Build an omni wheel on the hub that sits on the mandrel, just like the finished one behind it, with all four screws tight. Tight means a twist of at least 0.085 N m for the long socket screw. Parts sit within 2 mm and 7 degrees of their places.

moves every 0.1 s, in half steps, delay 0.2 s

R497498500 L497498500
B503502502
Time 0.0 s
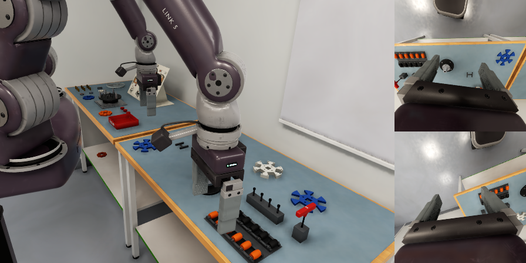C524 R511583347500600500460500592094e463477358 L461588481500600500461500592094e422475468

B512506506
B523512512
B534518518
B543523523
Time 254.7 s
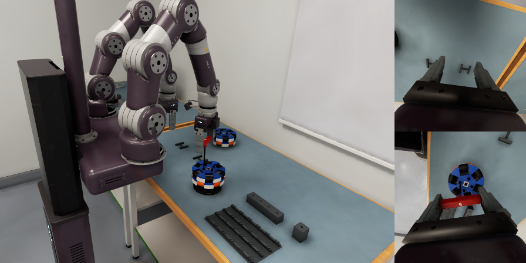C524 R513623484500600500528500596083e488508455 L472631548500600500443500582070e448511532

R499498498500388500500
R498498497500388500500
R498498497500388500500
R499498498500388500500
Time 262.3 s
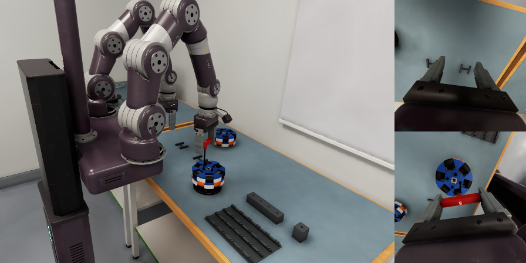C524 R513624484500600500447500415083e489508456 L472631548500600500443500582070e448511532

R497510499500554500500
R499510498502592499500
R499510498502612499500
R499510498500616500500
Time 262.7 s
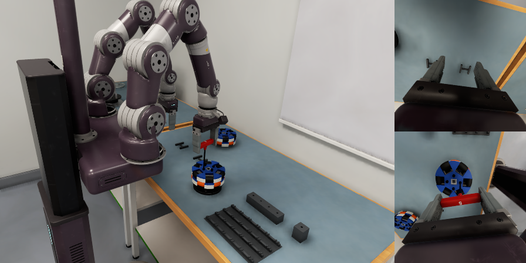C524 R513624484501600500419500441083e489508456 L472631548500600500443500582070e448511532

R497510499500616500500
R497510499500616500500
R497510499502616499500
R499510498503616501500
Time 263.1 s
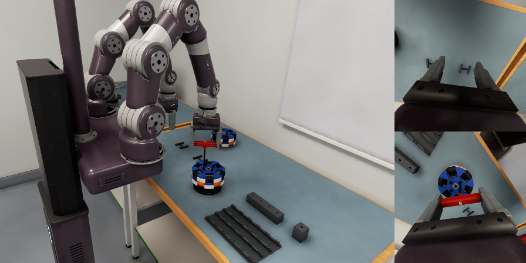C524 R513624484501600499402501522083e488508456 L472631548500600500443500582070e448511532

R499510498501616502500
R497510499501616502500
R497510499500616500500
R497510499500616500500
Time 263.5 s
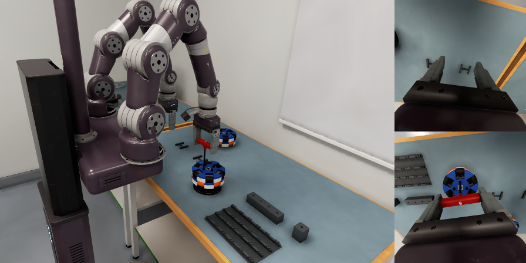C524 R513624484501600500452501588083e489508456 L472631548500600500443500582070e448511532

R497510499501616502500
R497510499503614501500
R497510499502616499500
R497510499502616499500
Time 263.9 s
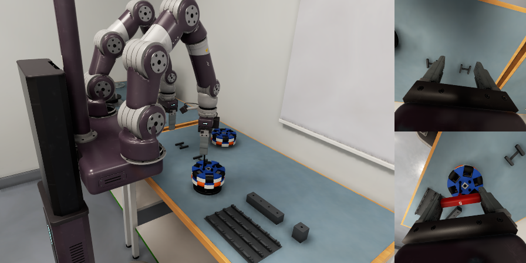C524 R513624484500600499533501594083e489509456 L472631548500600500443500582070e448511532

R498510501502618499500
R500512500503614501500
R500512500503574501500
R499512498500528500500
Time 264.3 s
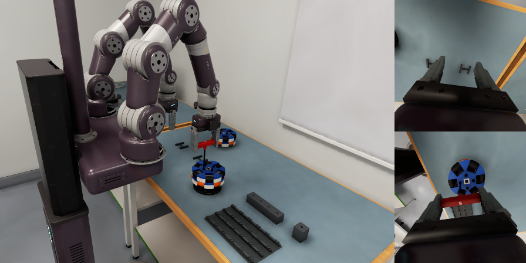C524 R513624485500600500593500537083e489509456 L472631548500600500443500582070e448511532

hold
hold
R498512497500494500500
R498508497500486500500
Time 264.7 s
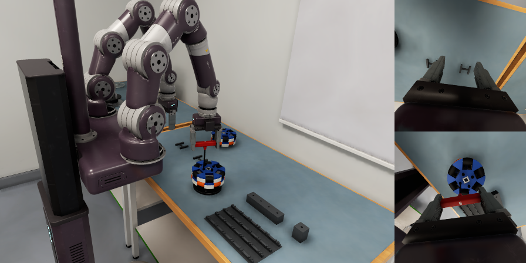C524 R513625485500600500597500526083e489509456 L472631548500600500443500582070e448511532

R498492497500484500500
R501474497500478500500
R499472498500444500500
R497486499500406500500
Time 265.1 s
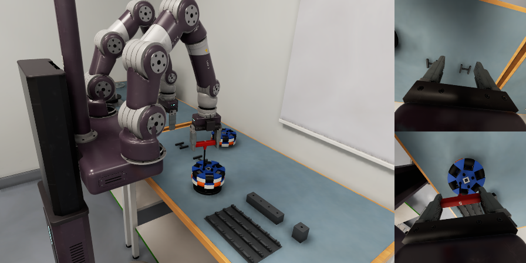C524 R513622485501600500592499538083e487507455 L472631549500600500443500582070e448511532

R498496501500386500500
R499498503498382501500
R499498503499384503500
R501498502501384502500
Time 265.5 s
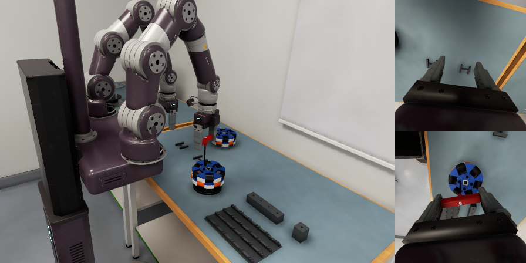C524 R513621485501600500539500592083e487507454 L472631548500600500443500582070e448511532

R501498502502382499500
R500496500500382500500
R498496501500382500500
R501498502500382500500
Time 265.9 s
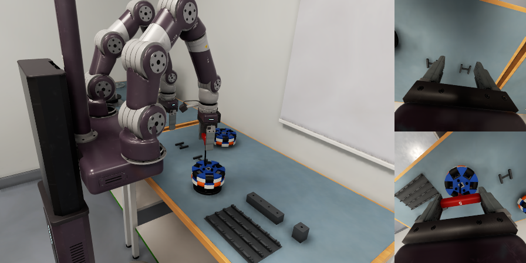C524 R513620486500600500454500589083e487507454 L472631548500600500443500582070e448511532

R501498502500382500500
R501498502500384500500
R501498502500384500500
R501498502500382500500
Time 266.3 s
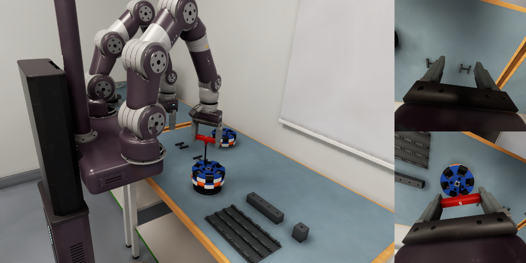C524 R514620487500600500402500522083e487507455 L472631549500600500443500582070e448511532

R501498502500382500500
R501498502500384500500
R501498502501384502500
R501498502501382502500
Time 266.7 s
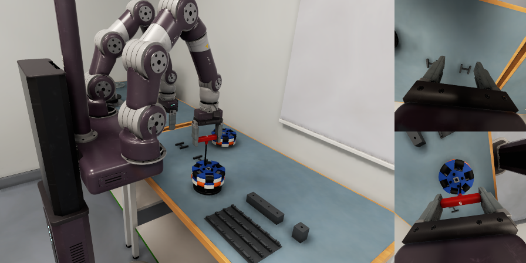C524 R514620487500600500421500439083e487507455 L472631548500600500443500582070e448511532

R500498504502382499500
R500496504502390499500
R500496500502432499500
R499498498500476500500
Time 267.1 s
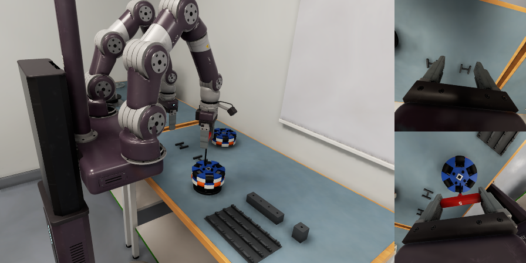C524 R515620488500600500494500400083e488507456 L472631548500600500443500582070e448511532

R499500498500496500500
hold
hold
R497498499500500500500
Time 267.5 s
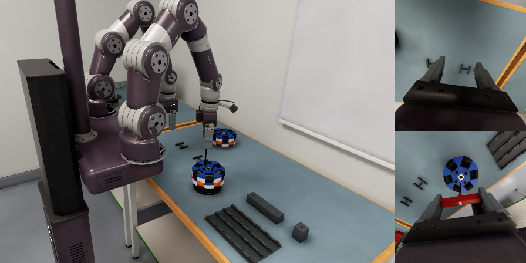C524 R515620488500600500505500400083e488507456 L472631549500600500443500582070e448511532

hold
hold
R499498498
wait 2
R499498498500498500500
R497502490
R491510475501500497500
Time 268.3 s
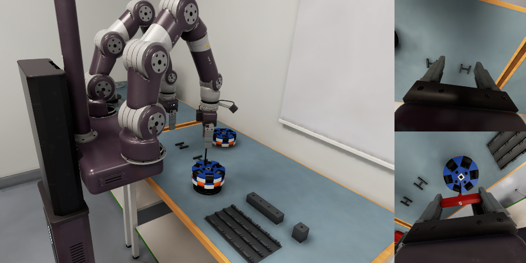C524 R515620488500600500506500400083e488507456 L472631548500600500443500582070e448511532

R488514470500500496500
R492510482
R496506493499500498500
R499504498
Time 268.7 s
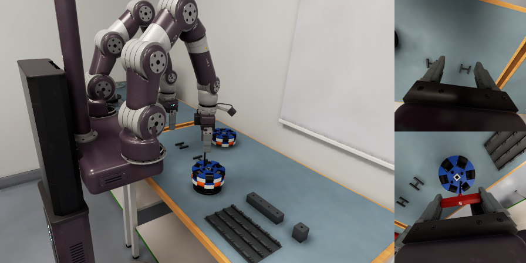C524 R513622484502600500506500400083e487507455 L472631548500600500443500582070e448511532

R500504500
R499504498
R499504498
R499504498
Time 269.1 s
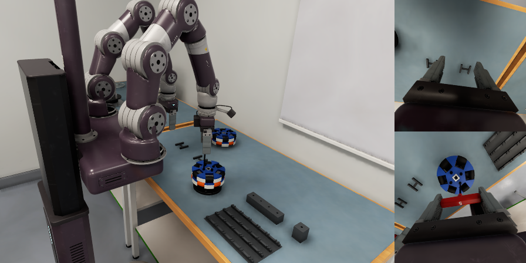C524 R513624484502600500506500400083e488508455 L472631549500600500443500582070e448511532

R499506498500522500500
R499506498500568500500
R499506498500604500500
R499506498500616500500
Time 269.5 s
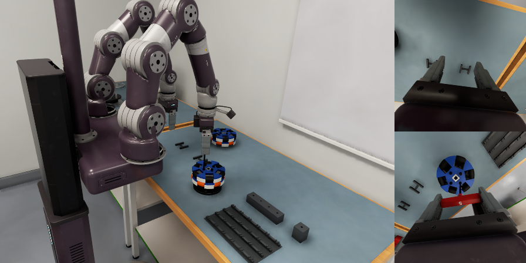C524 R513624484502600499484500401083e488508456 L472631548500600500443500582070e448511532

R499506498499618498500
R499506498499618498500
R499506498500618500500
R499506498500618500500
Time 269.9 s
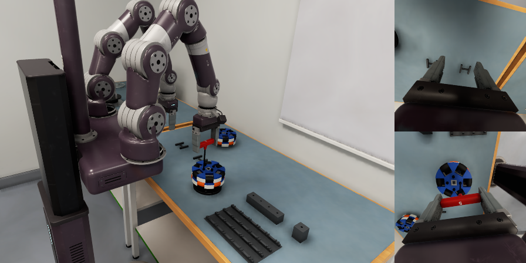C524 R513624484501600498414500448083e488509456 L472631548500600500443500582070e448511532

R499506498500618500500
R497506499502620499500
R497506499501622497500
R497506499500622500500
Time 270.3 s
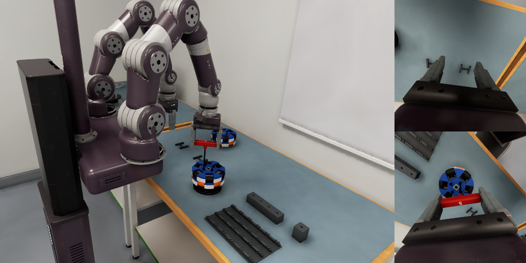C524 R513624484499600498405500533083e489509456 L472631548500600500443500582070e448511532

R499506498500622500500
R497506499500622500500
R497506499500610500500
R497508499500586500500
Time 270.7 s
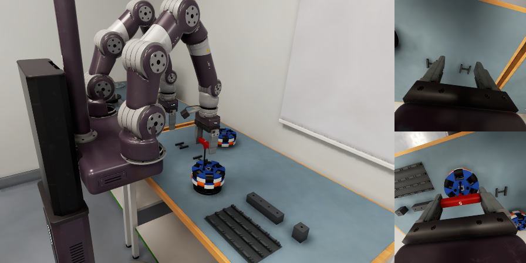C524 R513624484498600499467500594083e489509456 L472631548500600500443500582070e448511532

R499508498503564501500
R499508498503544501500
R497508499501528502500
R497508499500518500500
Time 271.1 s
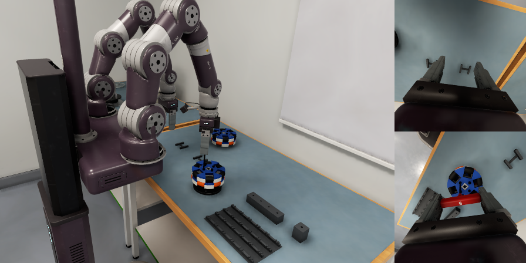C524 R513624484498600501516500599083e489509455 L472631548500600500443500582070e448511532

R497508499500512500500
hold
hold
R499508498501524502500
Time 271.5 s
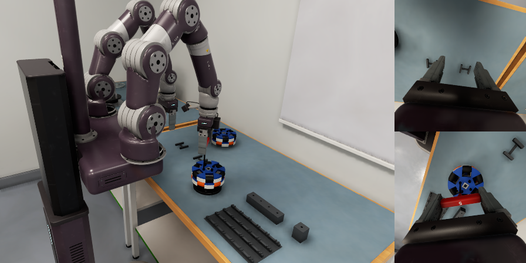C524 R513624484499600500525500597083e489509456 L472631548500600500443500582070e448511532

R499508498501546502500
R497508499502544499500
R497508499502532499500
R497508499500520500500
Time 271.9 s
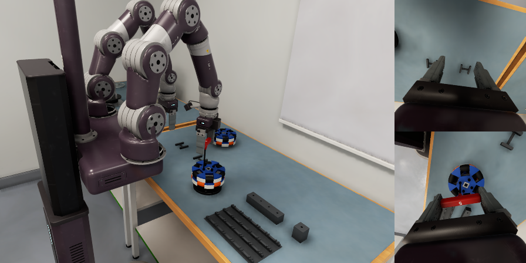C524 R513624484499600501547500588083e489509455 L472631548500600500443500582070e448511532

R499508498501514502500
hold
hold
R497508499
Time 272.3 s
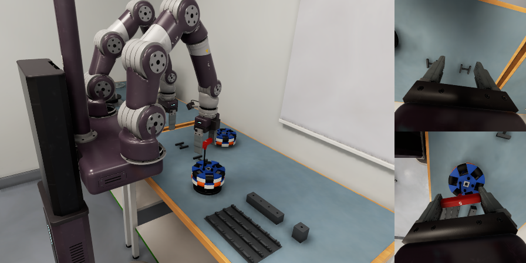C524 R513624484498600501556500583083e489509455 L472631548500600500443500582070e448511532

hold
R497508499500506500500
R499508498500524500500
R499508498502542499500
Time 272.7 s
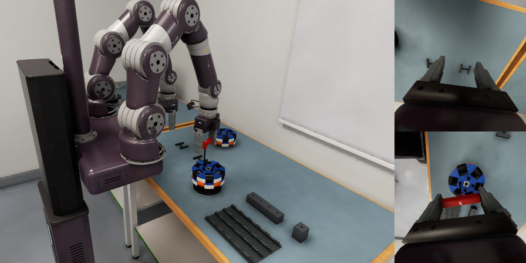C524 R513624484499600501558500582083e489509455 L472631548500600500443500582070e448511532

R499508498502542499500
R499508498500532500500
R499508498501522502500
R499508498500514500500
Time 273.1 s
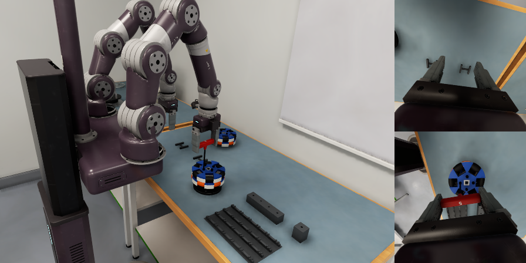C524 R513624484499600501577500563083e489508455 L472631548500600500443500582070e448511532

R499508498500508500500
hold
hold
R499508498502522499500
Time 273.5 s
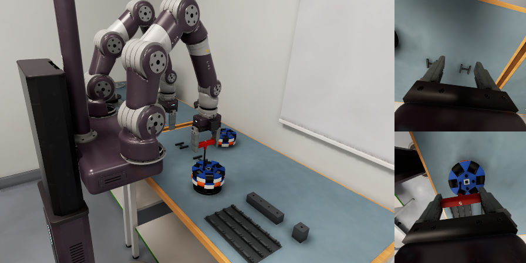C524 R513624484499600501582500558083e489508455 L472631548500600500443500582070e448511532

R499508498502544499500
R499508498500544500500
R499508498500532500500
R499508498500522500500
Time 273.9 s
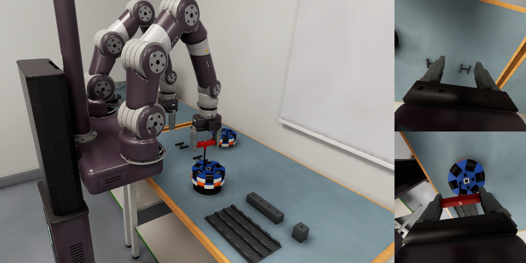C524 R513624484500600502593500538083e489508455 L472631548500600500443500582070e448511532

R499508498500514500500
R499508498500508500500
hold
hold
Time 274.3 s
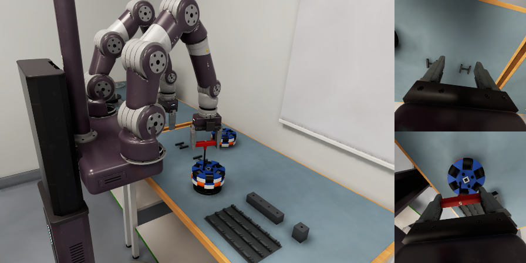C524 R513624484500600502596500527083e489508455 L472631548500600500443500582070e448511532

R499508498500492500500
R499504498500484500500
R499488498500484500500
R499470498500478500500
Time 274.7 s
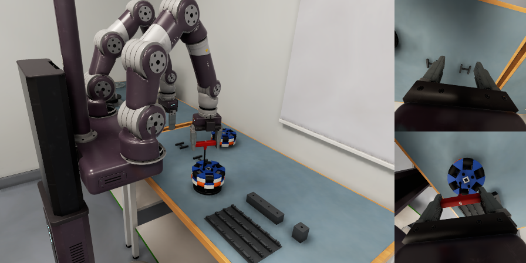C524 R513624484500600502595500532083e489508455 L472631548500600500443500582070e448511532

R497468499502442499500
R496482498501402502500
R497492499501384502500
R500494500500382500500
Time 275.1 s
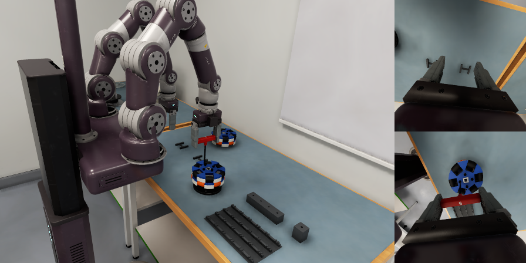C524 R513619484499600502573499568083e486506452 L472631548500600500443500582070e448511532

R500492500500380500500
R497492499500380500500
R497492499500380500500
R497492499500380500500
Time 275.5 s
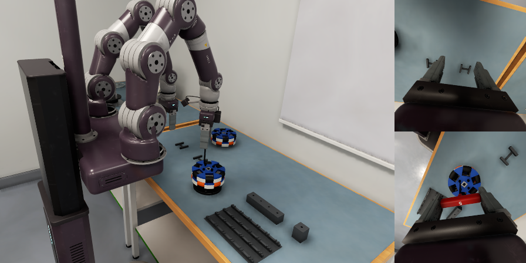C524 R513618485498600500482500598083e486506452 L472631549500600500443500582070e448511532

R499494498500380500500
R499494498500380500500
R500492500500380500500
R500492500500380500500
